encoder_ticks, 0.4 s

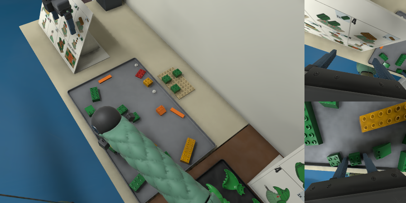R joints 66 33 -90 126 -115 91 -96, 519 -1 803, 1 0 -100, 16 -99 0, 46. L joints 67 73 -64 114 85 -97 39, 671 465 997, 0 0 -100, 0 -100 0, 110. Torso joints 665. Camera 383 -284 1594, 41 35 -84, 71 -70 5
2794,2420,1025,3484,737,3089,952,46,2812,2874,1325,3343,3020,949,2496,110,665

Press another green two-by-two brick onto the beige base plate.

2792,2423,1027,3482,741,3084,947,6,2812,2874,1325,3343,3020,949,2496,110,665
